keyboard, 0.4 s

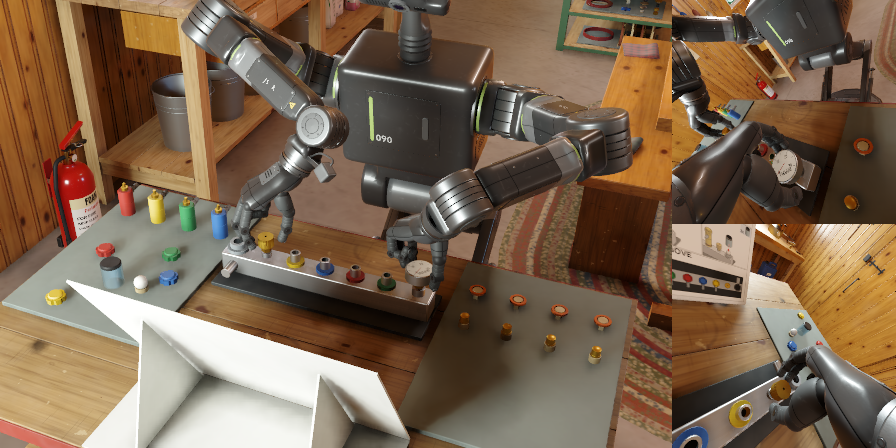R -121 808 1166, -1 100 0, -97 -1 -24, 38, tips 15 20 124, 24 73 126, 6 74 125, -10 41 66, -22 39 60. L 138 799 1059, 1 100 0, 48 -1 -88, 58, tips 15 -10 124, 24 -83 126, 7 -84 126, -10 -41 66, -22 -39 60. Base. Camera 896, 0 56 83, 100 0 0

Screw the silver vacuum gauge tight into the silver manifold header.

R> w1 q33 x1 L> q33
